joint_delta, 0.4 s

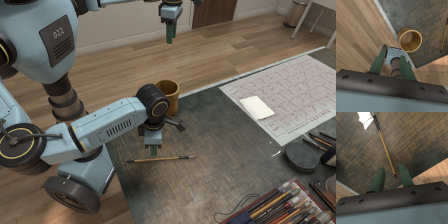R joints 74 32 -76 86 -104 95 -147, 507 -173 864, 0 0 -100, 32 -95 0, 34. L joints 93 36 -67 96 95 -114 62, 452 181 1067, 0 0 -100, 0 -100 0, 38. Torso joints 228. Camera 653 -537 1449, -19 66 -73, 95 30 3

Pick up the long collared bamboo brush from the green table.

R480481485479484468461500
